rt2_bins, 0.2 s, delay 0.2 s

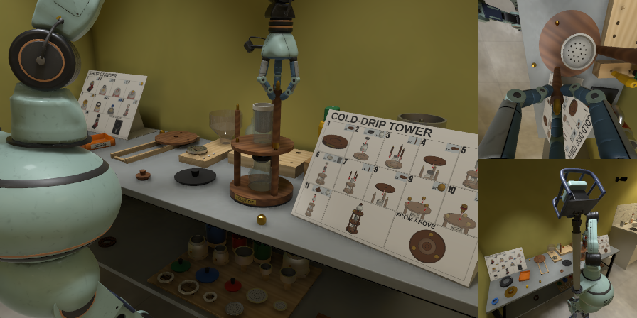R 381 -328 311, 0 0 -100, 87 -50 0, 14, tips 0 -16 145, 13 7 146, -13 7 145. Base. Camera -472 -760 473, 79 51 -34, 54 -84 0

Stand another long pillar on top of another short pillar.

0 128 128 125 128 128 128 255 128 128 128 128 128 128 128 128 128 128 128 128
